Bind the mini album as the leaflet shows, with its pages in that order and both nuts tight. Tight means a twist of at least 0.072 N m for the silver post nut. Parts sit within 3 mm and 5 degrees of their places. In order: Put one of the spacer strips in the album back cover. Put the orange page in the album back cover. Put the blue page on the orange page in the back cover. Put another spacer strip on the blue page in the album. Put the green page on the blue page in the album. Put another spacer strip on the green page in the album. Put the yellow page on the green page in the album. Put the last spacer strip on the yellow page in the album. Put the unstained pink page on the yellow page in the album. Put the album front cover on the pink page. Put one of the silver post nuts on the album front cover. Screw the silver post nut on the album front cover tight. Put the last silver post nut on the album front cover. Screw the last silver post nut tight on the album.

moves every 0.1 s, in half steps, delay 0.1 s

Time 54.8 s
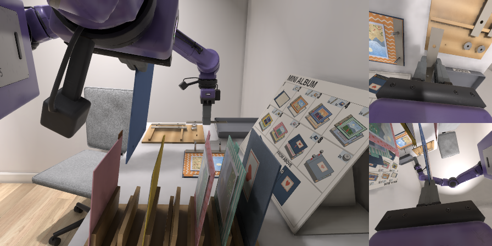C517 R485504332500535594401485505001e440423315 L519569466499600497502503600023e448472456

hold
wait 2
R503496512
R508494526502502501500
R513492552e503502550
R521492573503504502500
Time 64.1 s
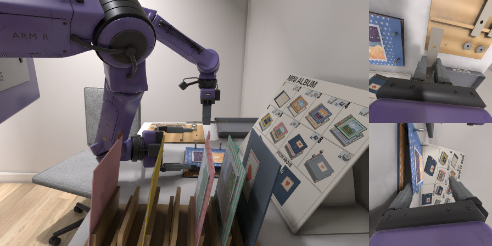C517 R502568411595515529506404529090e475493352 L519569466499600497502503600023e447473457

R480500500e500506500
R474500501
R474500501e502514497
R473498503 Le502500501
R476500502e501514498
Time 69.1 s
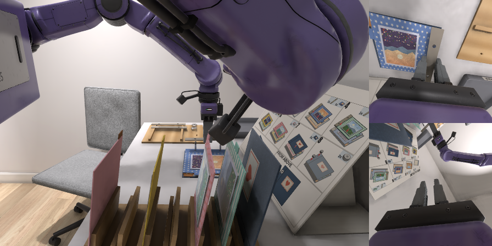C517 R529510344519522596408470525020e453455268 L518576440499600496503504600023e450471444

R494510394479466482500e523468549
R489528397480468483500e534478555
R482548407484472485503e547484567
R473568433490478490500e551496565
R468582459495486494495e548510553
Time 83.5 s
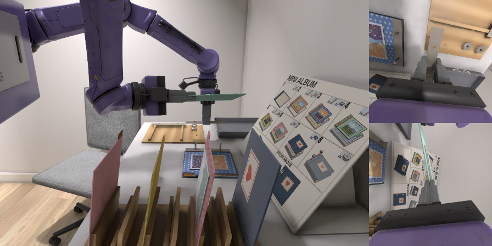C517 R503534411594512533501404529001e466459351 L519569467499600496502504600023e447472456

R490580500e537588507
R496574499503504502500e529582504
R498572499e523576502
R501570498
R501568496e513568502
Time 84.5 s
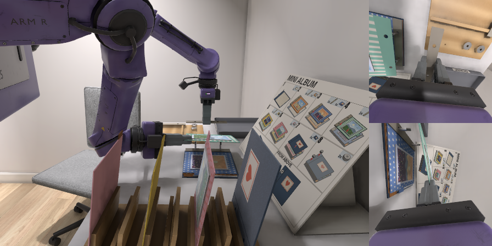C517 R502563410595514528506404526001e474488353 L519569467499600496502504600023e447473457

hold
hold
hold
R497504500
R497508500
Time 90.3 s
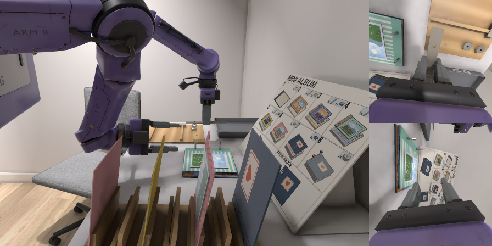C517 R493557413595516529507405529047e475484351 L519569467499600496502504600023e447473457

R522406511501500498496
R534402511
R543400509500498497496e513452440
R550398503495494496500
R551402495492486491500
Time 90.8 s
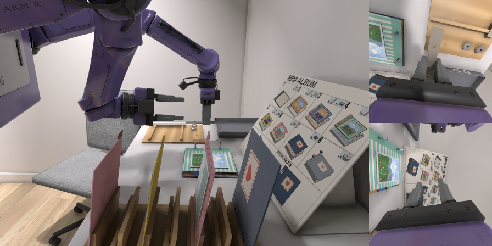C517 R499536415594515529506405529039e477473340 L519569467499600496502504600023e447474457

R549416484488478486500
R543436475483472482497
R537454467482470481507
R531464468480468480500
R528468469480468480500
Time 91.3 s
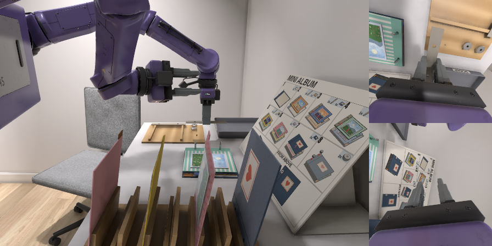C517 R509521411590509544491408539036e478465321 L519569467499600496502504600023e447474457

R530468470480468480497
R530466470480468480507
R529466467479468482506 L500500497
R528468466479468482500 L500502487
R525470463480468483500 L499504474
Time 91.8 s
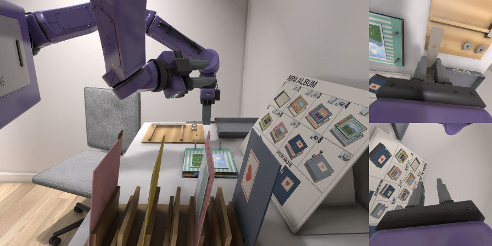C517 R515514404578505563467418547031e475461301 L519569467499600496502504600023e447473457

R518474456482468481500 L498506456
R514478448480466480497 L497508443500502500500
R506482435480466480500 L497508433
R500486426480466480500 L497508430
R492492417480468480500e438562372 L497508430
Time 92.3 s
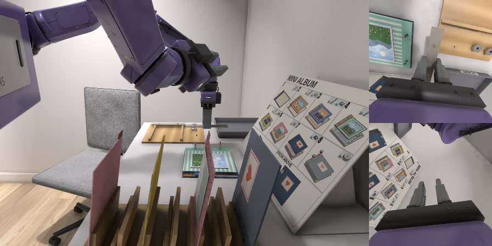C517 R519509393561505579444432547028e467463279 L519570456499600497503503600023e448472451

R483498415482468481497 L494510434
R482502424484474485507 L497510448498502499500
R483504435487478488500 L497510460
R491504446488484489500 L499510474
R493504450488486489500 L500510480
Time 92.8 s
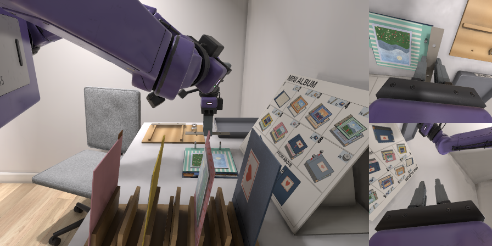C517 R516508376545509589428445542025e453480257 L518572444499600496504504600023e449471446

R492502447488484489500 L499512482
R487500438487480488503e455460484 L499514484
R486500432486476489500 L498514486
R483502435486478489494 L499510492
R487502443487480490500
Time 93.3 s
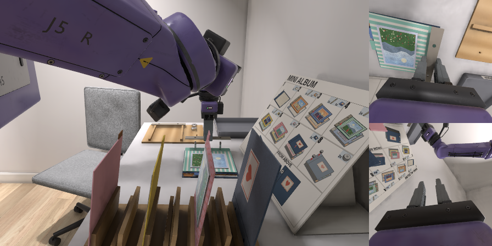C517 R515509363534513593418455537028e444474253 L518575441499600496504504600023e450472444

R484506451489482492500e479436514
R483506452489480494500e496376559
R485502439488480489500e500348587
R487498420486478485500e498364590
R486496405483474480503e493410570
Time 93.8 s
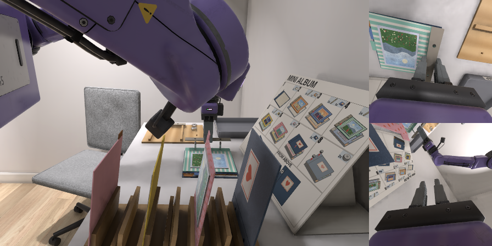C517 R512510351522520595411464528022e441451264 L518576440499600496504504600023e450472444

R480502396482468481496e495444551
R472512394482468481500e502460544
R464526401483468482500e511468543
R452540420485474484500e518472543
R445554439488478489500e527478545
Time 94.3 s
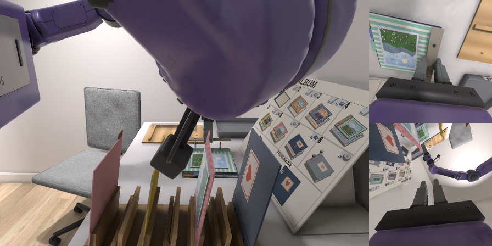C517 R507513329506531595403480512018e441442273 L518576440499600496504504600023e450472444

R443564460493486492500e534484545
R441572476e541494543
R441576489500496497500e545502541
R441578496e548510536
R452580501e557520535
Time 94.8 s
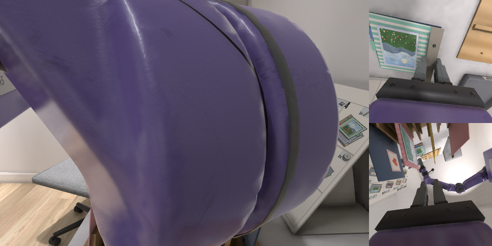C517 R495527322500535594401485505018e449441282 L518576440499600496504504600023e450472444

R464580505e561530528
R477572508
R487558508
R494538505
hold
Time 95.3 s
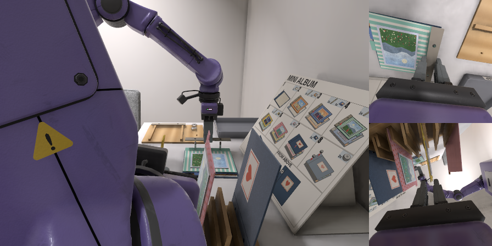C517 R489543323499534594401485505018e459448284 L518576440499600496504504600023e450472444

hold
hold
R500500503
R498502509 L500502500
R498506519 L500506500503498500500
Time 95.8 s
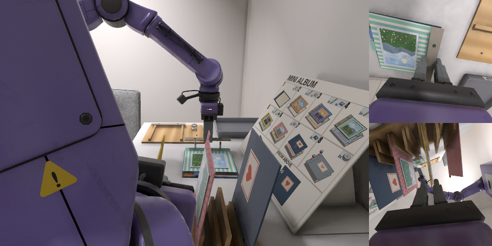C517 R488544323499535594401485505018e459448284 L518576440499600496504504600023e450472444

R500510527 L500510500
R501512533 L500510500
R501510533 L500512500500500500500
R499508529 L500512500
R498504519 L500512500
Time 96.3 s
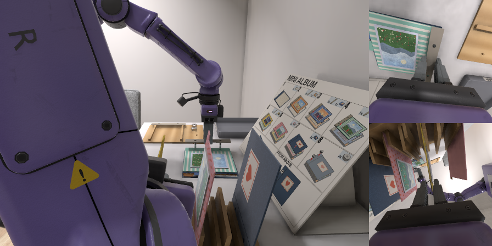C517 R488546329499535594401485505018e461449286 L518578440499600497503503600023e450474443

R498502509500500500482 L500512500
L500512500
L500514500
L500514500
L500516500
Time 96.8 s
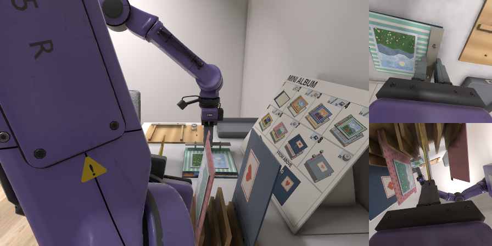C517 R488547331499535594401485505001e462449287 L518580440499600497503503600023e451476443

L500514500
L500514500
hold
L500506500
hold
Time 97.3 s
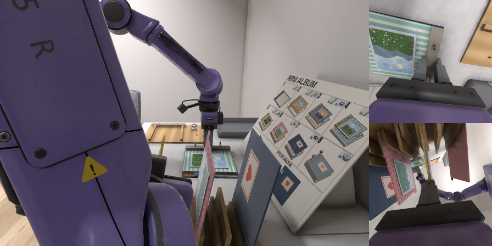C517 R488547331499535594401484505001e462449287 L518583440499600497503503600023e451478443

hold
hold
L500500500500500500514
L500500500500500500511
hold
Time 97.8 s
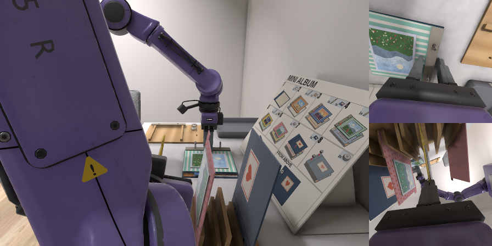C517 R488547331499535594401484505001e462449287 L518583440499600497503503600034e451478443

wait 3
L500498500
L500486500
L500472500500500500505
L499452502
L497440508
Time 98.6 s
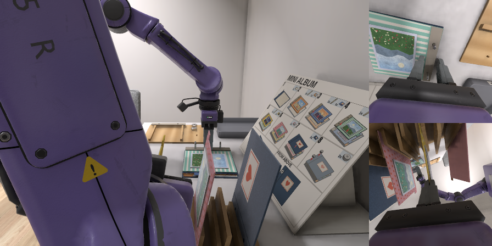C517 R488547331499535594401484505001e462449287 L518580440499600497503503600039e450475443

L483442530500500500497
L468456556
L455474581
L451488593499500502500
L449494599
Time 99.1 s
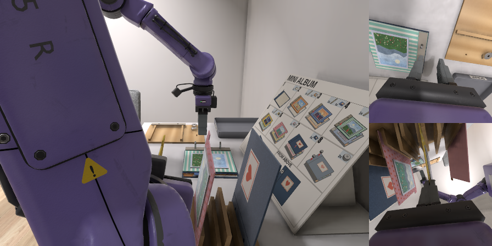C517 R488547331499535594401485505001e462449287 L512571452500600497503503600036e445464450

L449498599
L449496599
L448498596
L448498596
L447498598
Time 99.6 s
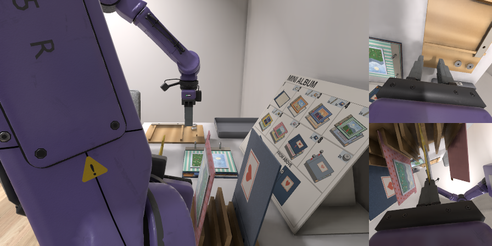C517 R488547331499535594401484505001e462449287 L501570473499600497503503600036e439460462

L447498598
L447498598
L448498596
L448500596
L448504593
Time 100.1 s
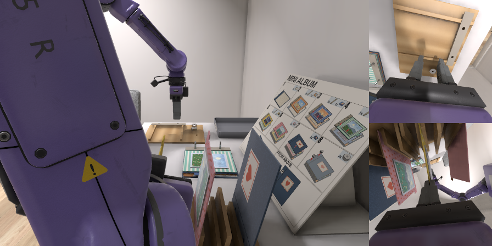C517 R488547331499535594401484505001e462449287 L489570493499600496503504600036e431458474

L452508589
L462524571
L473540553
L486554529
L496556512
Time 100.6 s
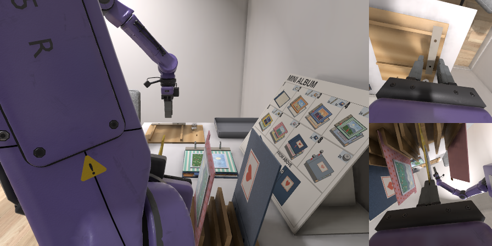C517 R488547331499535594401485505001e462449287 L481576508499600496503504600036e427463482

L500550503
L500542500
L500526500
L500514500
hold
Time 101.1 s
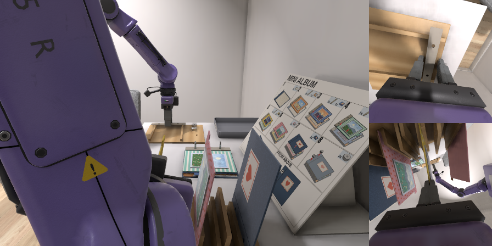C517 R488547331499535594401484505001e462449287 L481584508499600497503503600036e429468482

hold
hold
L500500500500500500464
hold
hold
hold
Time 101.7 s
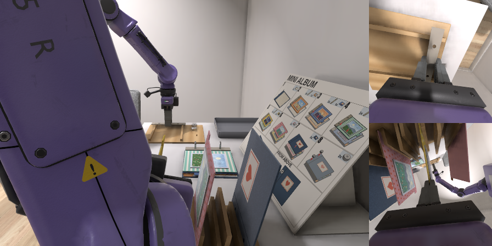C517 R488547331499535594401484505001e462449287 L481584508499600497503503600023e429468482

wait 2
R502490501 L501488498
R504478501 L501476498
R507464500 L502464497
R507458500 L502458497
R507452500 L510458490e491476496
R509450502 L519460477
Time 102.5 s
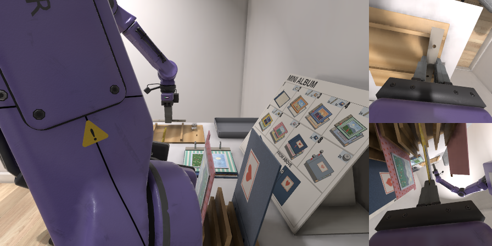C517 R489541331499535594401484505001e458444289 L482578508499600497503503600023e428464481

R510440503 L533468462
R512430501e468458546 L545478449
R514418501e467454561 L551486441
R518410503500500500500e468454573 L554492438
R519408504 L555494439
